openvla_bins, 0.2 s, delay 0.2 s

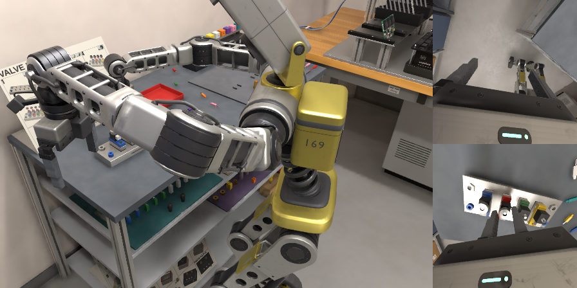R -310 -71 1303, 0 81 59, 27 -57 78, 29. L -282 38 778, -1 81 59, 30 -56 77, 110. Base. Camera 805, 1 -81 -59

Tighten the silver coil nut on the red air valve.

128 128 128 129 59 78 67 128 128 128 128 128 128 255 128 128 128
